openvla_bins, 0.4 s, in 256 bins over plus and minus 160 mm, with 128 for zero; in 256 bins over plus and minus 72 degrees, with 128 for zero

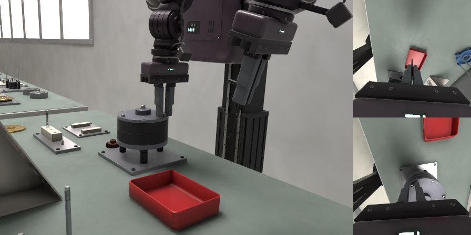R -32 -16 780, -4 97 23, -81 10 -57, 16. L 104 -34 487, -23 90 38, -66 14 -74, 5. Base. Camera 293, 4 -97 -22

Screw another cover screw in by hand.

128 128 128 131 45 109 37 128 128 128 128 128 128 0 128 128 128
